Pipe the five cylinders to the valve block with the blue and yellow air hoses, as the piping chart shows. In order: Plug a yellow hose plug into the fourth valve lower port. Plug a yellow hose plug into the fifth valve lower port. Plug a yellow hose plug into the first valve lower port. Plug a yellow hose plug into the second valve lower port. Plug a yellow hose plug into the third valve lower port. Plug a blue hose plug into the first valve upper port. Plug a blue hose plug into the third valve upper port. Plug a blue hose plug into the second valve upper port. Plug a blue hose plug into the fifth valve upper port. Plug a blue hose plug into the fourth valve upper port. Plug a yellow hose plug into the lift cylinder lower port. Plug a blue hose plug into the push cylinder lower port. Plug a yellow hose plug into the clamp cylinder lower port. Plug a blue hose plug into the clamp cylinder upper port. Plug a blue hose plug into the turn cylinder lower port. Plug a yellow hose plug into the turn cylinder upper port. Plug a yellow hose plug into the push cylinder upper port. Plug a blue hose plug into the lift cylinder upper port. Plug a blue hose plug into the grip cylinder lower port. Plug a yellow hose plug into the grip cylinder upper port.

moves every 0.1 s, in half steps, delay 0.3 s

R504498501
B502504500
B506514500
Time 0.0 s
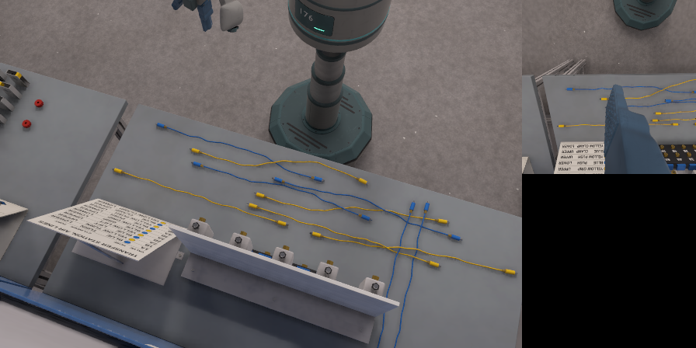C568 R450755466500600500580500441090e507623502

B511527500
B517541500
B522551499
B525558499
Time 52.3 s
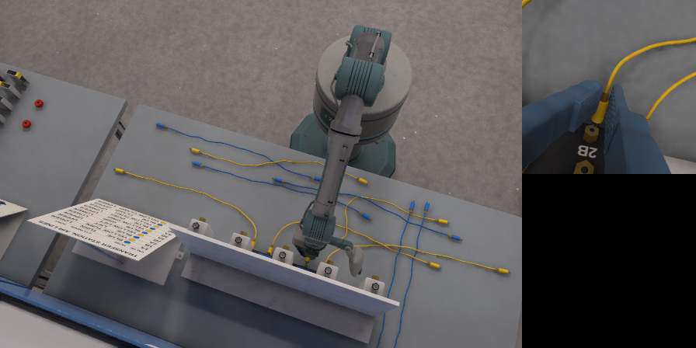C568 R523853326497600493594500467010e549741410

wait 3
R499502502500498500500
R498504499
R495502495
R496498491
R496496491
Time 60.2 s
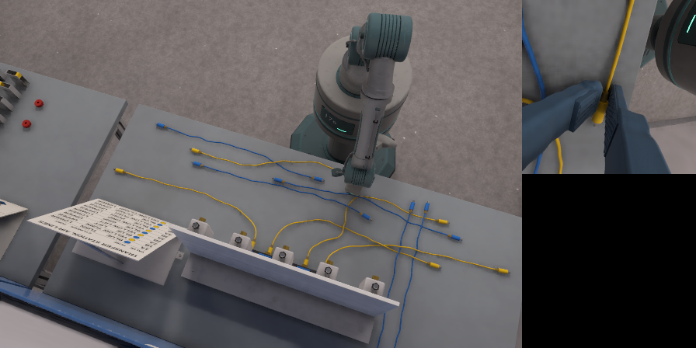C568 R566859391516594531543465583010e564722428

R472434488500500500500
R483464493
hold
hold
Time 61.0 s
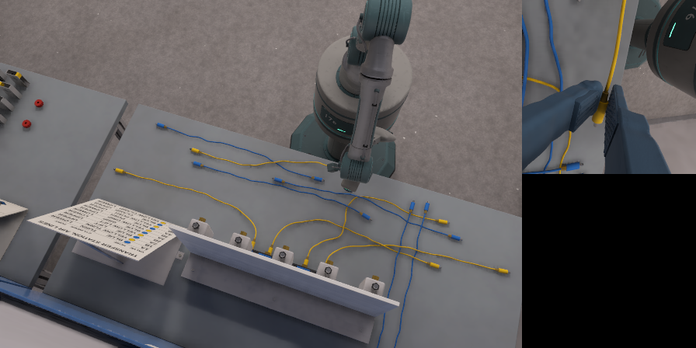C568 R561844389516594530543466583010e563717437

R453496452499540498500
R455494452496540499500
R453494454496540499500
R453494454496540499500
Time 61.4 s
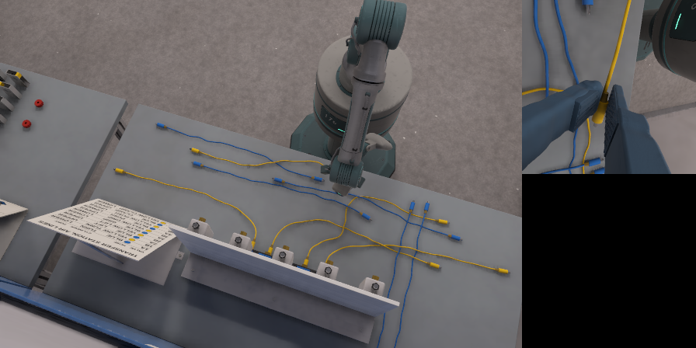C568 R555843382523594527558465574010e558720433

R451496451496540499500
R451496451496540499500
R453494454496540499500
R451492453496540499500
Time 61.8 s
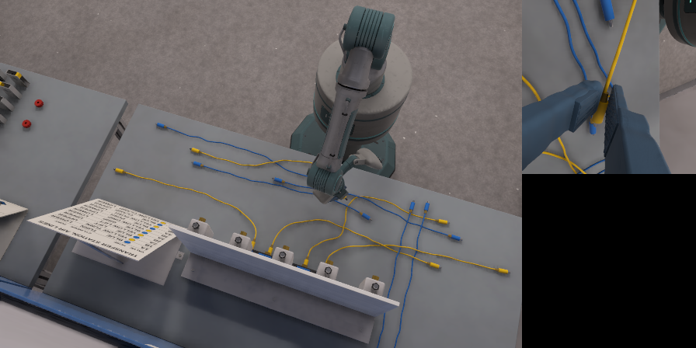C568 R545842372530594518576465555010e551723430

R449492451494540498500
R450492449494540498500
R451494451496540501500
R454494450496540501500
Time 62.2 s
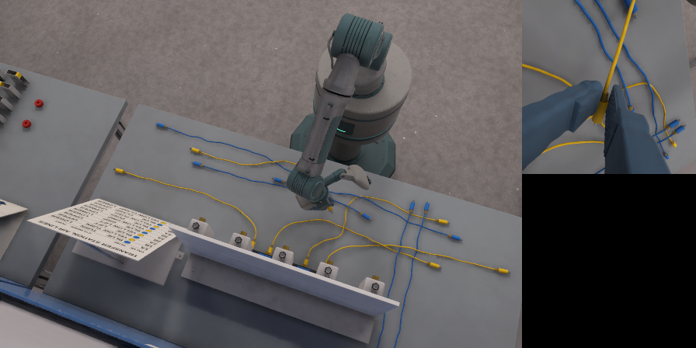C568 R535841362534594507588465533010e545726428

R454496450496540501500
R454496450496540501500
R453498452496540501500
R453498452496538501500
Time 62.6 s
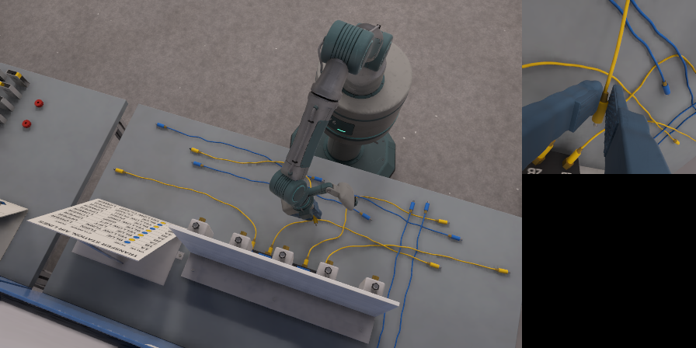C568 R526841351535594495593465508010e540730425

R455506452496536501500
R461524454498528501500
R469544456498518501500
R478554461498508501500
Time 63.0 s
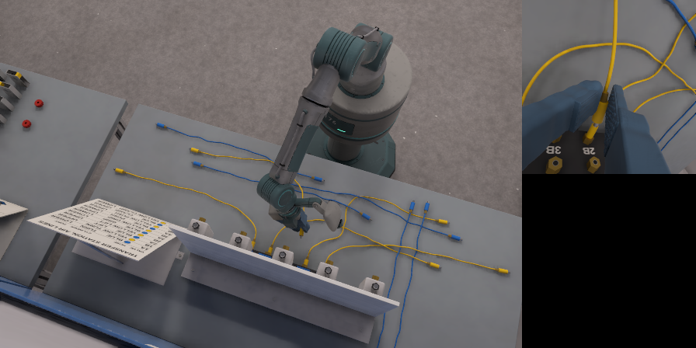C568 R516841341532593484592465483010e536734423

R486550467498504501500
R495530482
hold
hold
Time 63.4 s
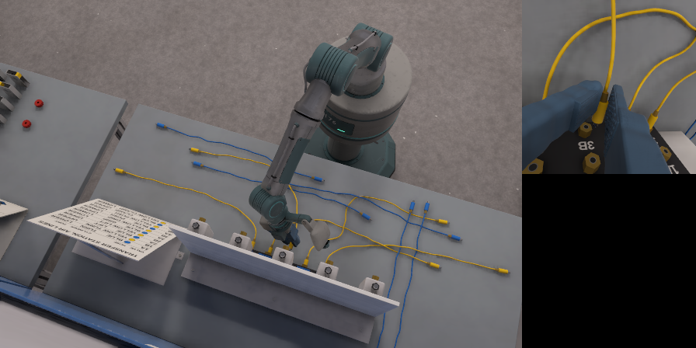C568 R510850332530593480590465473010e532743416

hold
hold
hold
R498500493
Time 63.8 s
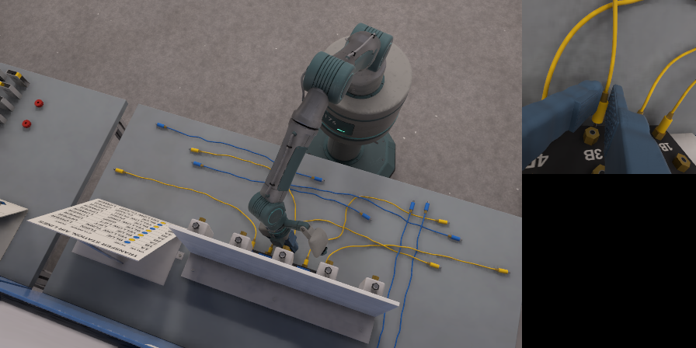C568 R510852331529593479590466473010e532744415

R496502484
R497502482
R496498486
R497496489
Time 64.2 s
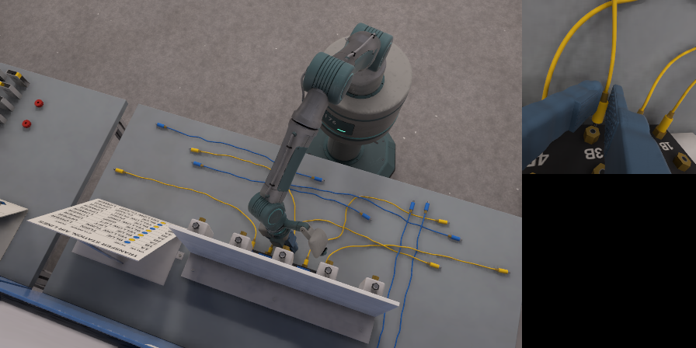C568 R509853329529593480590466473010e532745414

R495494488
R496494486
R494494484
R494496484
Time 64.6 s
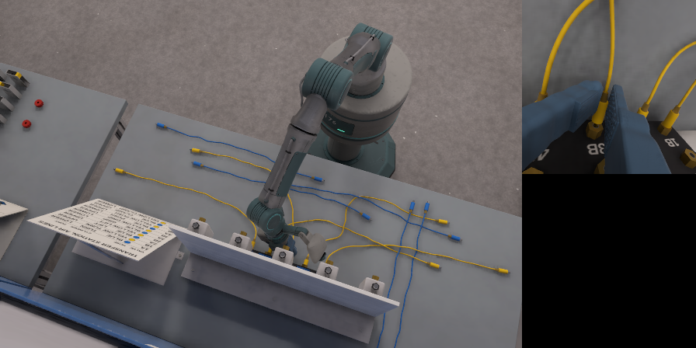C568 R509853327530593480590466473010e531748412

hold
R497496495
R501496502
R503496505
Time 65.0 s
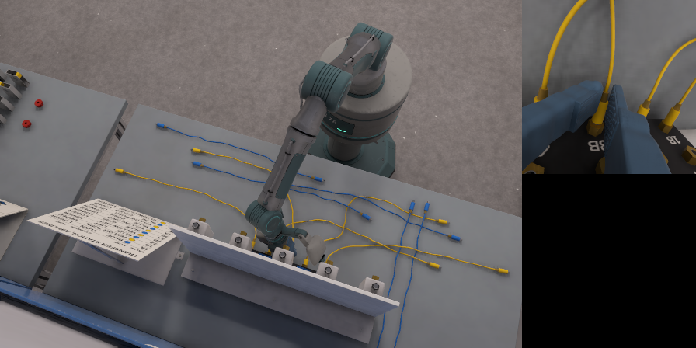C568 R508853326530593481590465473009e531749411

hold
hold
R501496504500500500517
R501496502
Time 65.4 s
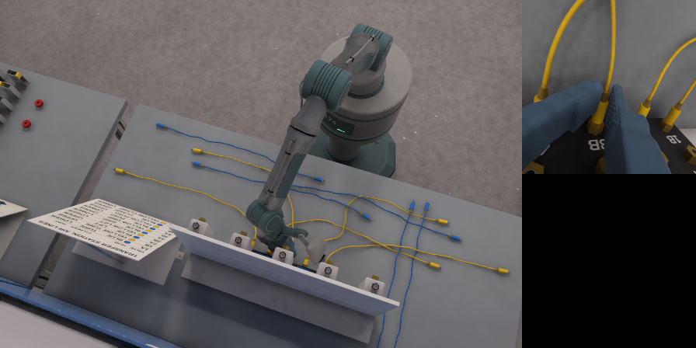C568 R508853326529593480590466473009e531748412

hold
R500498500
R500498500
R502496501
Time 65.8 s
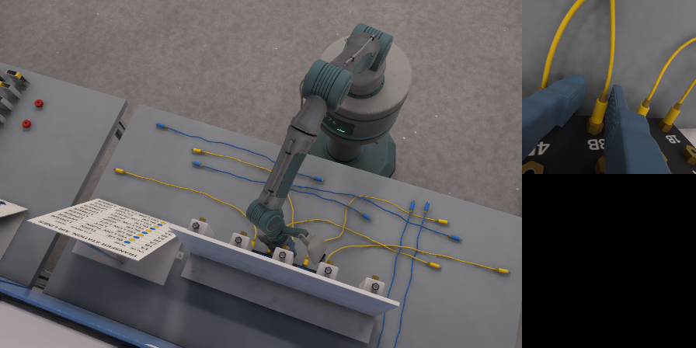C568 R508853326529593480590466473027e531748412

R506492510
R509484519
R512462532
R517442544
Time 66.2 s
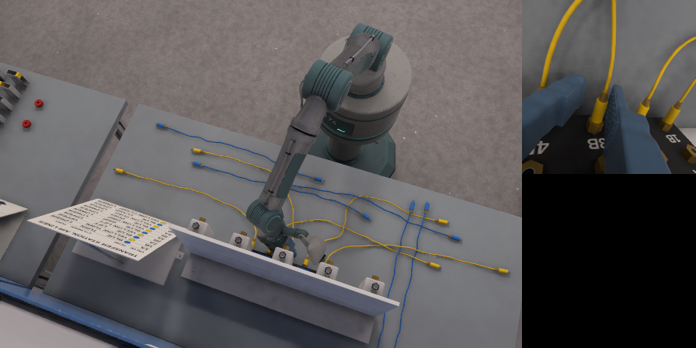C568 R509853326529593480590466473027e531747412

R524436555500494500500
R534444555500486500500
R543464545502474501500
R552482535504466499500
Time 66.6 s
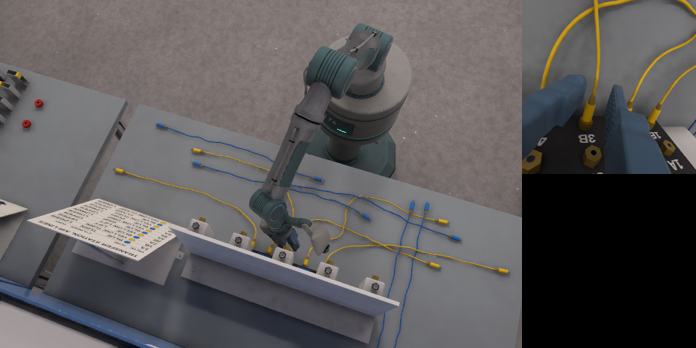C568 R512844334529593479590466474027e535737420

R558498531506460500500
R558500531504460499500
R560498529504460499500
R561498527504458499500
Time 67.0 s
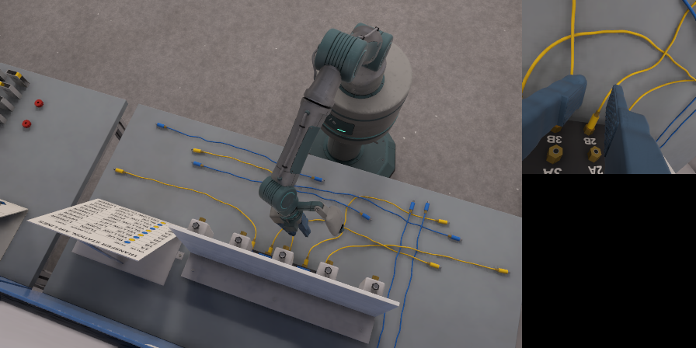C568 R522840341533594488594466493027e540732423

R559502527504458499500
R557502526504460499500
R557500528504460501500
R558500529504460501500
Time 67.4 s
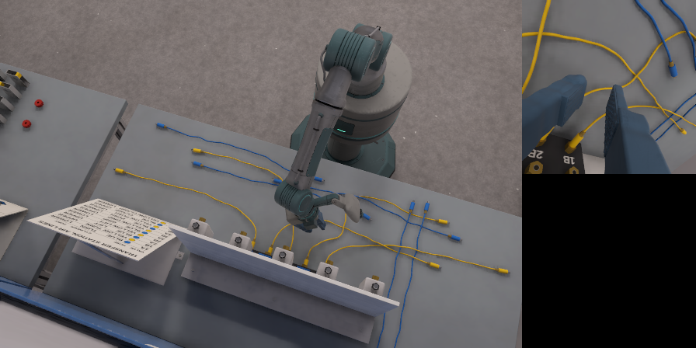C568 R534840346534594500592466519027e545731422

R558500529504458501500
R557500526504458501500
R555500528504458501500
R555500528504460501500
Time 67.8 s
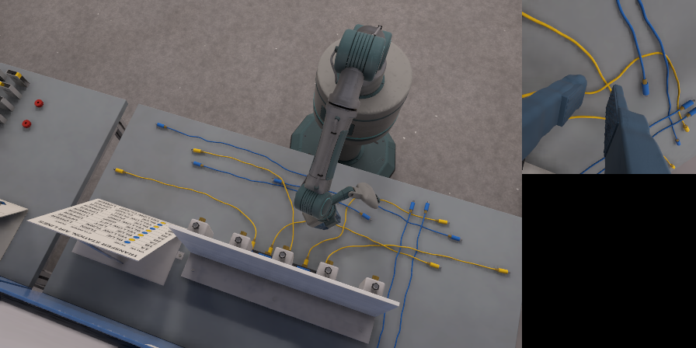C568 R545841351532594511584466543027e551730421

R555500528504460501500
R553502525502460501500
R550510522502464501500
R545518519501468502500
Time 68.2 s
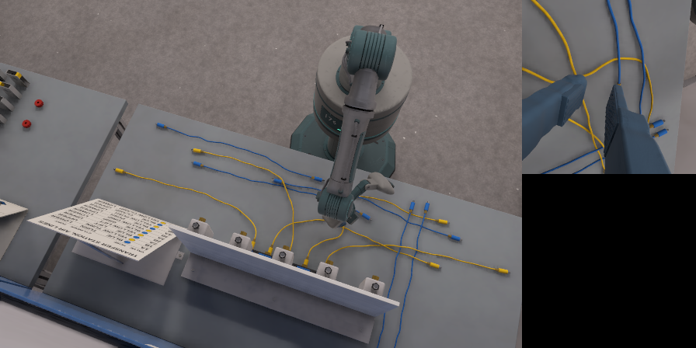C568 R556841356526594522569466564027e557729420

R530530512501478502500
R514538508
R503528505
R499510504501500498500
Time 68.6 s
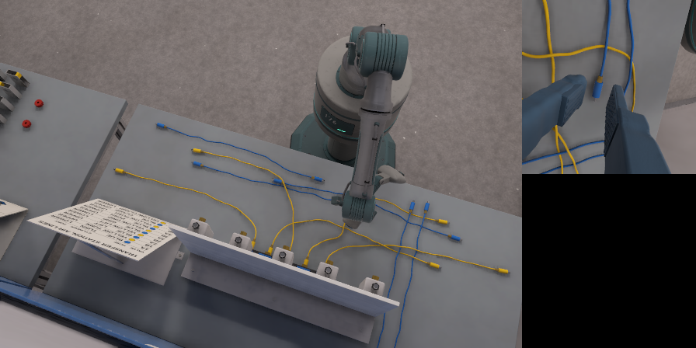C568 R565845360519594528553466578027e563729419

R499496502
hold
hold
R504518507499500502487
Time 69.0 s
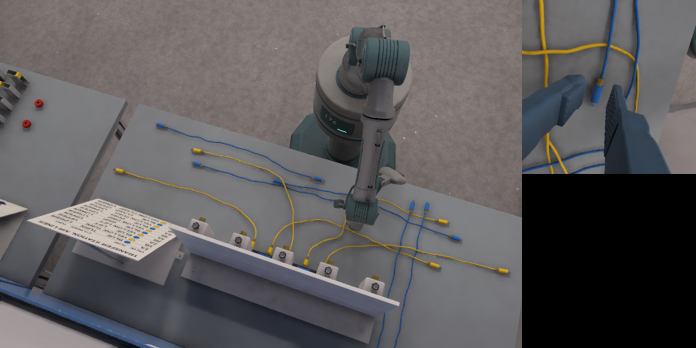C568 R565849360519594529552466578027e563731417

R509538513
R507546510500498500500
R503538505
R499528502
R499522504
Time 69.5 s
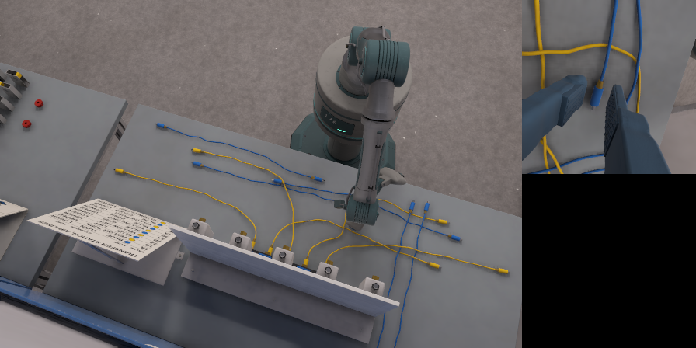C568 R567854361518594529552466578014e564733415

R499512504
hold
hold
R499504504500500500493
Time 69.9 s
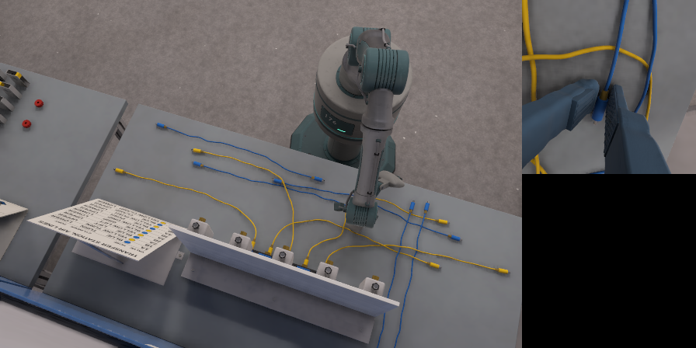C568 R567859361519594529551466579013e563735413

R499504504500500500493
R499504504500500500493
R499504504500500500495
R495486503500500500495
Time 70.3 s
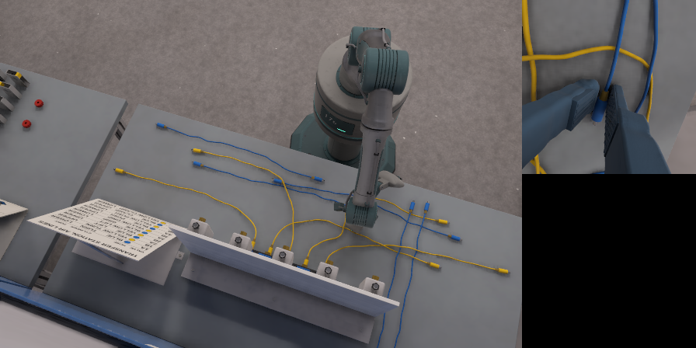C568 R567859361519594529551466579011e563735413

R490454499500500500495
R483424495
R475414491
R475434491
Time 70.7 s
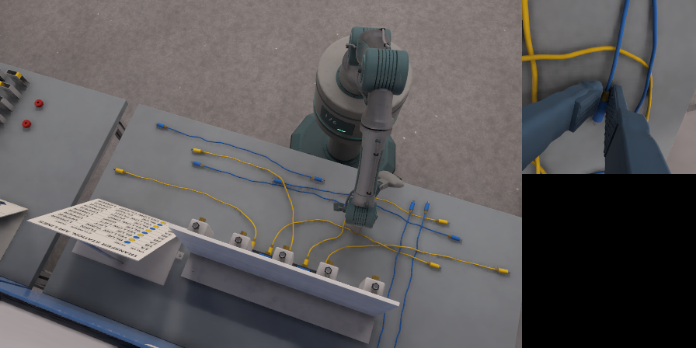C568 R566856361519594529551465578010e563734414

R485466494500500500500
hold
R501498502
hold
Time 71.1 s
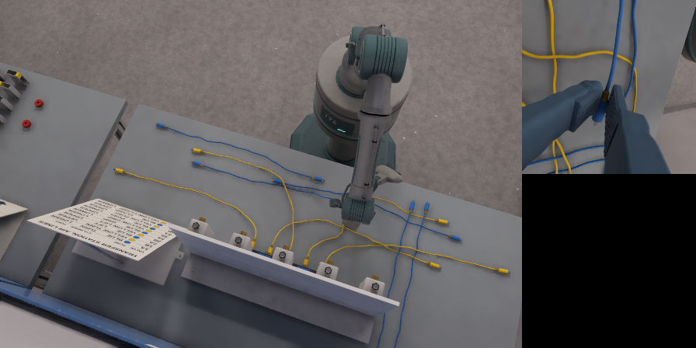C568 R562844359519594529551466579010e562730418

R498496501500502500500
R490490491501516498500
R483486479501530496500
R478482469501540496500
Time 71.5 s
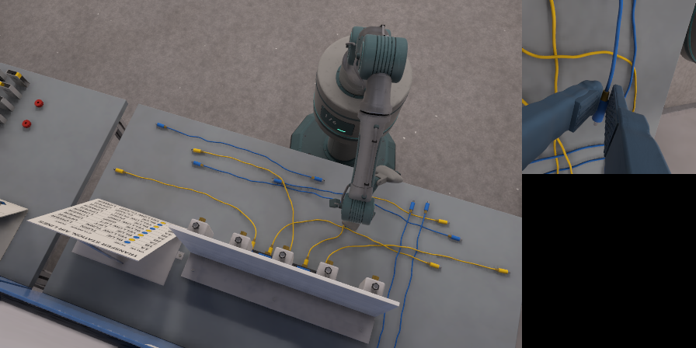C568 R562844359519594529552466578010e562730418

R476480468501542496500
R476480468501540496500
R477480471499540496500
R478480469499540496500
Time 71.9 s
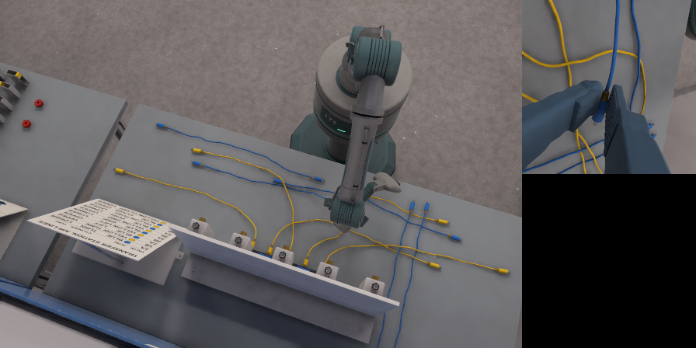C568 R558841353527593524568463563010e558731417

R475478470499542496500
R476478468500540494500
R478478469500540494500
R478480469497540495500
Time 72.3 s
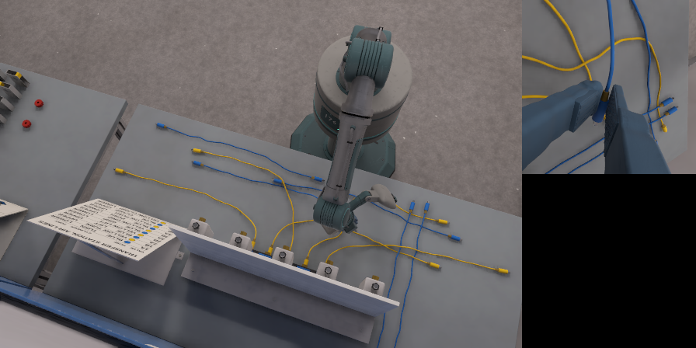C568 R553837347536592516582461542010e553733417

R478482469497542497500
R477480471497542495500
R478480469497540495500
R476480468497540495500
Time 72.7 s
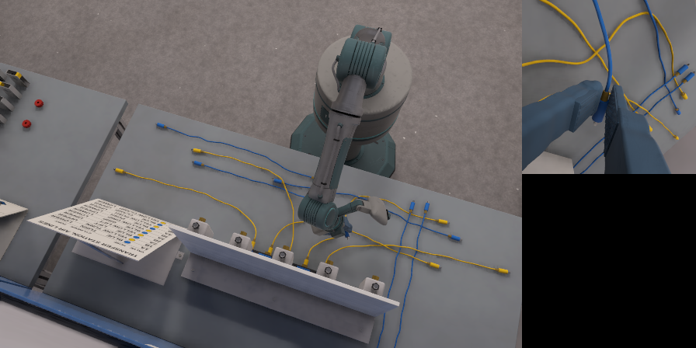C568 R548834340542591504589458517010e549733418

R476480466497540497500
R476482466497540497500
R476490466497536497500
R477512463497528497500
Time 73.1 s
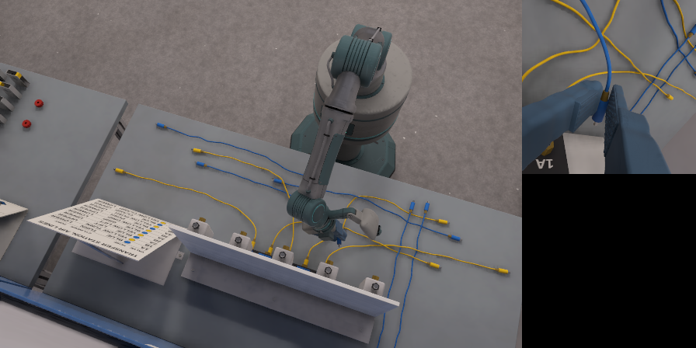C568 R544831333544589491589455492010e547732419

R478536459496520499500
R482550462
R488548470
R492530483
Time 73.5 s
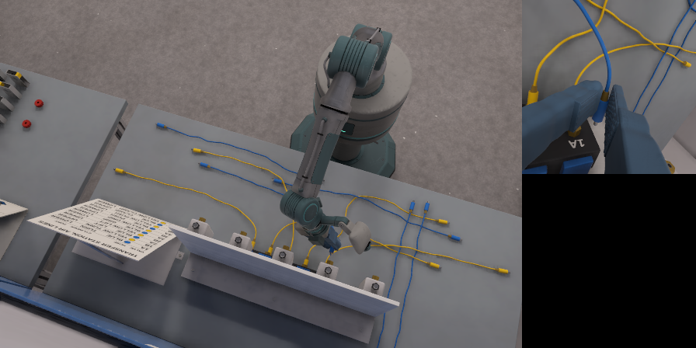C568 R539833325543588481585453475010e544735417

hold
hold
R501496502
hold
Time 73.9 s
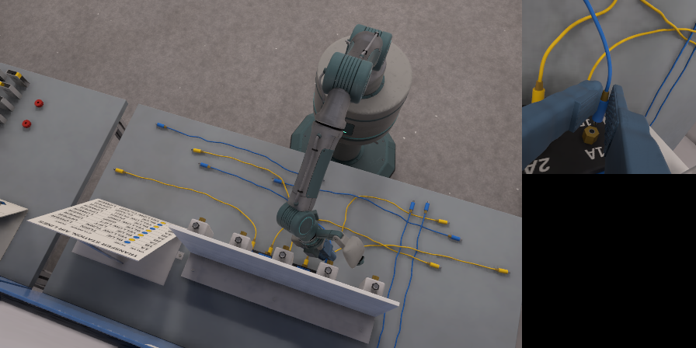C568 R537840321542588480585453474010e543740413

R499498498
R498500493
R495500488500502500500
R496500486
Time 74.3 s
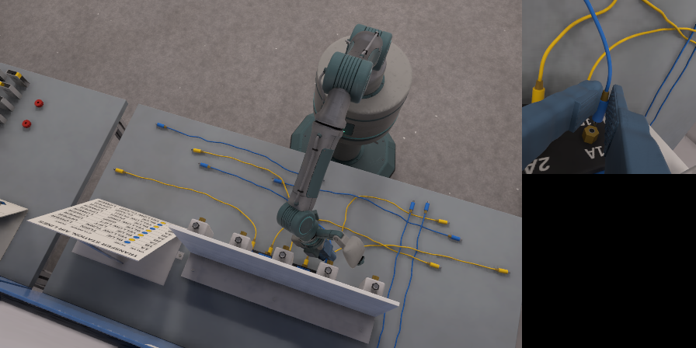C568 R537840320542588480585453474010e543741413

R495496488
R497496489
R495496488
R496494486
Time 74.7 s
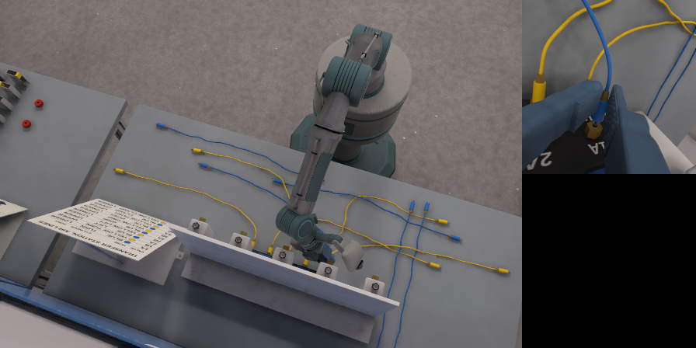C568 R536840318542588480584454473010e542743411

R496494486
hold
R499496496
R501496504
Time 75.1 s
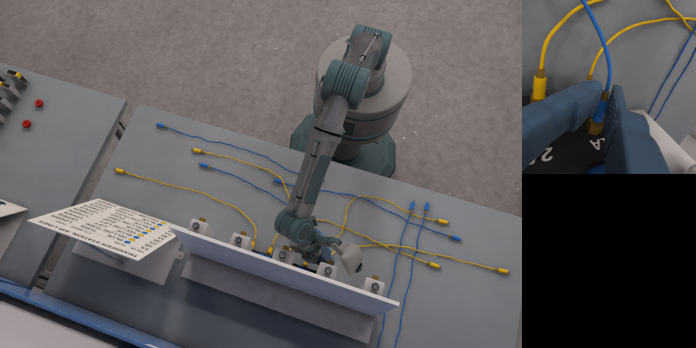C568 R536840316542588480584454473010e541745409

R502496509
hold
hold
R502496507501500498516
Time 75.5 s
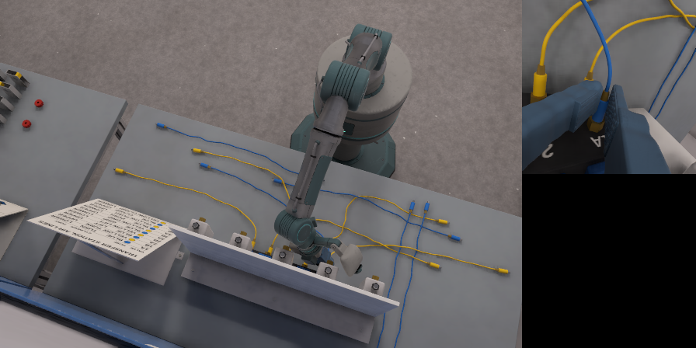C568 R536840316542588479584453473010e542744410

R501496504
hold
hold
R502498501
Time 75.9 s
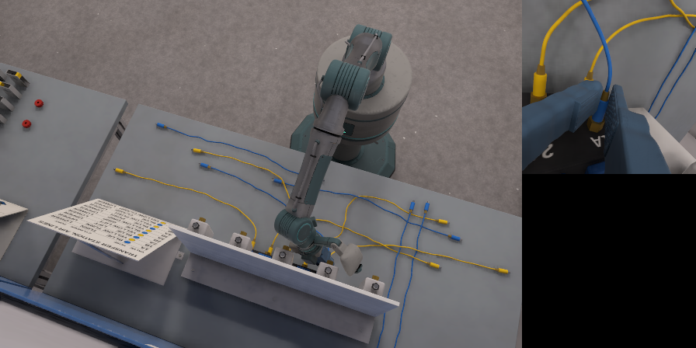C568 R536840316543588479584453473016e541744410

R503496503
R506492510
R507486521
R509468534
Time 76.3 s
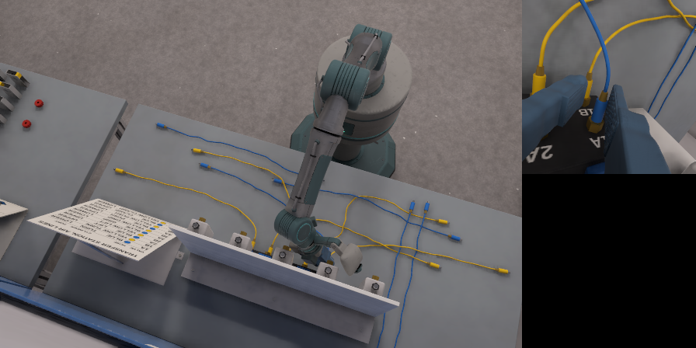C568 R536840316543588479584453473026e542744410

R512452545
R510438555499502502500
R506440562502508501500
R494454560502518501500
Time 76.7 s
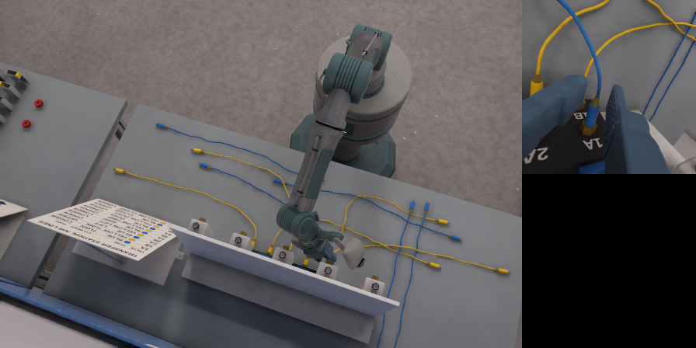C568 R538835321543588479584453473026e544738415

R483474555502526501500
R473488551503532503500
R470492548503534503500
R469492545504536501500
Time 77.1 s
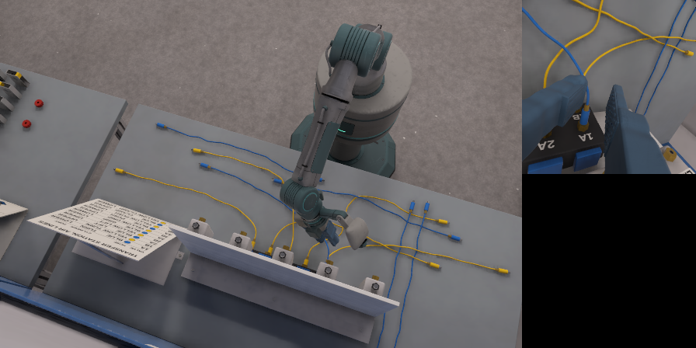C568 R537826332539588475581454464026e547727427

R471492544504534501500
R482494528
R492496512501508502500
hold
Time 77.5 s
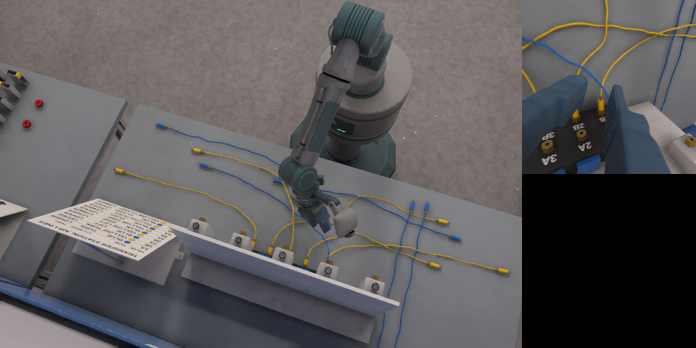C568 R531825341532589468570455444026e548720436

hold
R501496502
hold
R501498502
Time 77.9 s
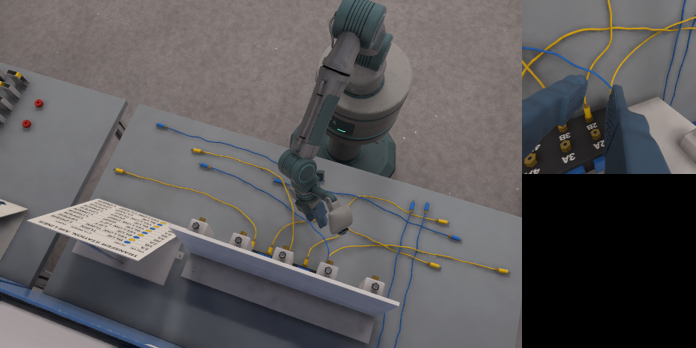C568 R530825343530590468568456442026e548719437

R499508502e497514497
R499524502e497530497
R499538502e497544497
R501538502e499546498
R501528502e499536498
hold
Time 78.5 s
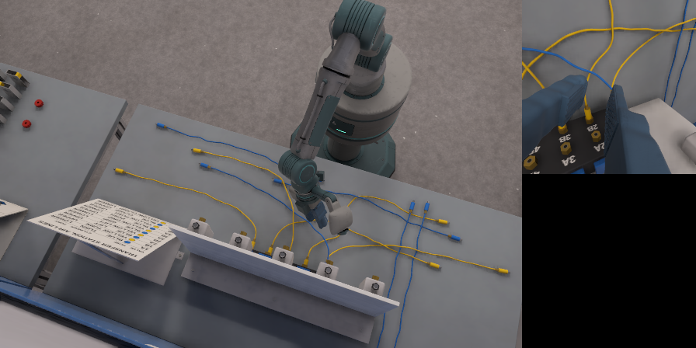C568 R530829343530590468569456442026e548724437

hold
hold
hold
hold
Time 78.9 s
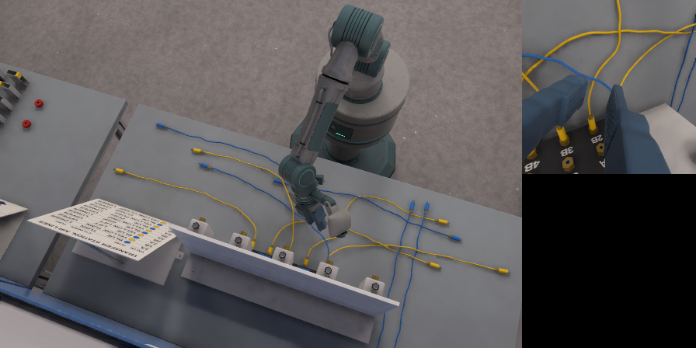C568 R531833343530590468569456442026e549728438

R498500506500502500500
R488502520500514500500
R475504537502526501500
R467504551504536501500
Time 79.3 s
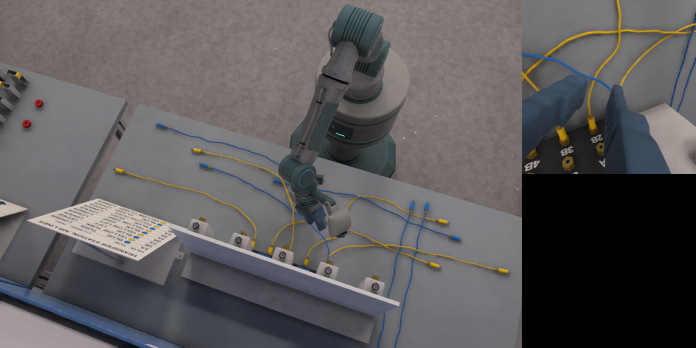C568 R530834343530590468568456441026e548728438

R466508555504538501500
R467508553504538501500
R467510551504538501500
R467508551504538501500
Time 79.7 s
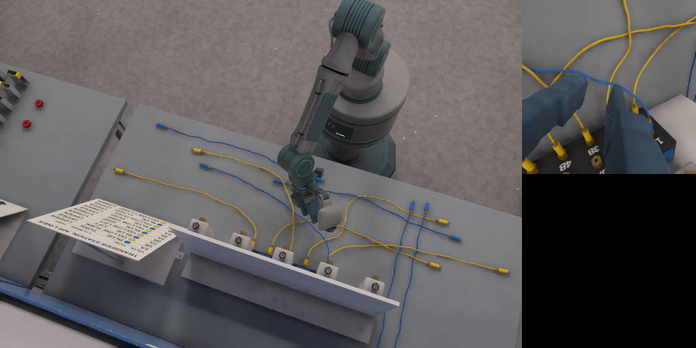C568 R525835351522591464554458427026e550724444

R467506551504538501500
R467506551504538501500
R466506549504540501500
R465506551504538501500
